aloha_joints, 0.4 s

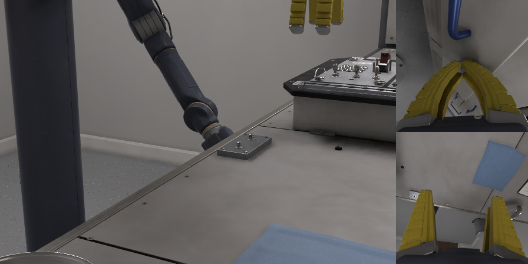R joints 80 64 -76 86 124 -117 72, 591 -529 1030, 0 -1 -100, -20 -98 1, 110. L joints 14 42 -68 76 -133 -5 118, 461 241 540, 58 -53 -62, 75 6 66, 0. Camera 540 -1278 1103, -13 95 -27, 99 13 0
[0.239, 0.732, -1.180, 1.322, -2.330, -0.083, 2.068, 0.00, 1.391, 1.118, -1.320, 1.505, 2.162, -2.035, 1.254, 1.00]

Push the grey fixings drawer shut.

[0.338, 0.696, -1.261, 1.259, -2.293, -0.088, 2.094, 0.00, 1.391, 1.118, -1.320, 1.505, 2.162, -2.034, 1.253, 1.00]
